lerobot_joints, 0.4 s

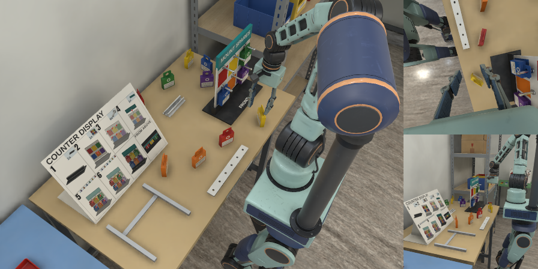R joints 101 18 55 131 -13 43 -128, 256 -235 1003, 3 13 -99, 100 1 4, 56. Torso joints 416. Base. Camera -75 672 2018, 34 -52 -79, -84 -55 0
{"j1.pos": 100.6, "j2.pos": 18.4, "j3.pos": 54.7, "j4.pos": 131.0, "j5.pos": -12.7, "j6.pos": 42.8, "j7.pos": -128.0, "grip.pos": 41, "t1.pos": 416.1, "forward.pos": 0.0, "left.pos": 0.0, "turn_left.pos": 0.0}

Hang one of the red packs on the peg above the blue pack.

{"j1.pos": 98.4, "j2.pos": 20.6, "j3.pos": 56.9, "j4.pos": 131.3, "j5.pos": -18.2, "j6.pos": 43.7, "j7.pos": -136.8, "grip.pos": 41, "t1.pos": 416.1, "forward.pos": 0.0, "left.pos": 0.1, "turn_left.pos": 0.0}
